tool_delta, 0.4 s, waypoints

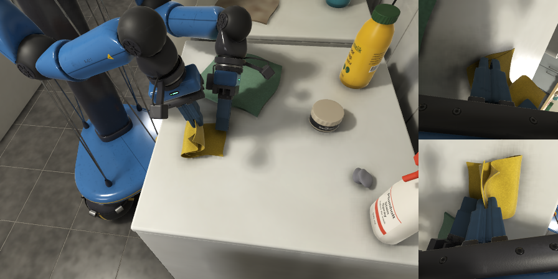R -51 479 391, 30 95 -2, -95 29 -7, 3. L 5 534 415, -14 74 -66, -16 -68 -72, 3. Camera 554, -4 82 57, 100 5 0

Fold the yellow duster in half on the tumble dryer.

R501499500500500500497 L500498501500500500504
